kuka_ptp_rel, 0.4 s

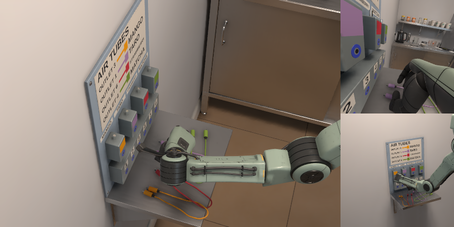R joints -20 32 59 -53 -95 128, 715 26 53, 42 -24 -88, -23 -96 16, 13, tips 22 34 129, 23 79 131, 8 52 90, -13 48 80. Torso joints 730. Camera 420 879 1291, 20 -61 -77, -94 -33 1

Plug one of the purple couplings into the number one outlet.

PTP_REL {A1 -0.18, A2 3.37, A3 -7.79, A4 1.38, A5 -0.93, A6 9.19}
GRIP(13.2)
